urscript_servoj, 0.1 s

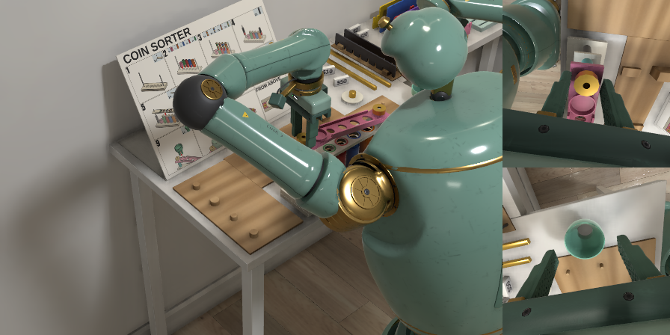R joints 110 77 -87 121 -125 117 95, 442 -359 83, 0 0 -100, -100 0 0, 75. L joints 147 36 -102 129 153 -96 19, 370 119 182, 0 -1 -100, 99 -11 0, 37. Torso joints 183. Base. Camera -605 1068 1241, 59 -49 -64, -64 -77 0
servoj([1.9279, 1.3451, -1.5210, 2.1188, -2.1824, 2.0500, 1.6551]) # right
rq_move(82) # right
servoj([2.5604, 0.6368, -1.7886, 2.2529, 2.6625, -1.6783, 0.3312]) # left
rq_move(169) # left
set_torso([0.183])
set_base([0.000, 0.000, 0.0000])

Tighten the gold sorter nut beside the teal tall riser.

servoj([2.5606, 0.6365, -1.7888, 2.2518, 2.6632, -1.6792, 0.3305]) # left
rq_move(176) # left
set_base([0.000, 0.000, 0.0001])
